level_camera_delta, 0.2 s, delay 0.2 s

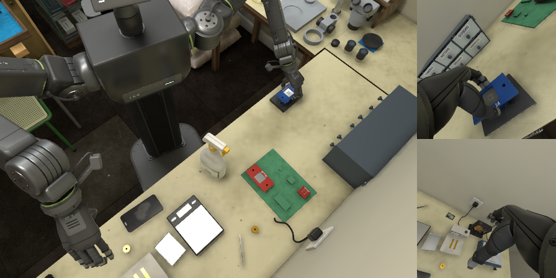R -221 621 80, 0 100 0, 44 0 -90, 81, tips 13 -10 103, 18 89 104, 3 89 105, -11 90 102, -24 88 86. L 339 1025 706, 0 100 0, -66 0 75, 49, tips 13 -8 105, 20 -69 105, 6 -69 105, -9 -35 47, -18 -35 43. Base. Camera 1903, 0 90 43, 100 0 0

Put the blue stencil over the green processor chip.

R500500500500500500500 L500504501500499500485t501478497i499512499m500510498r500500500l500500500 B500500500
